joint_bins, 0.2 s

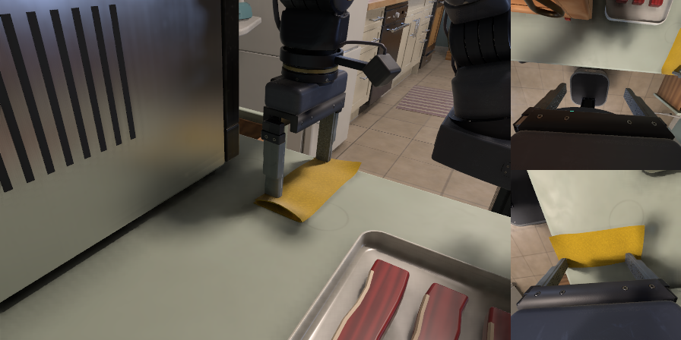R joints 11 34 -1 84 -22 60 -87, 517 -338 895, 0 0 -100, 100 -7 0, 110. L joints -42 38 -3 73 -14 82 43, 443 -45 1054, 0 0 -100, 0 -100 0, 110. Torso joints 471. Camera 902 -153 1130, -72 -48 -49, -57 82 2

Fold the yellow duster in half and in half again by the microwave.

127 126 128 127 128 132 128 255 128 128 128 128 128 128 128 255 128
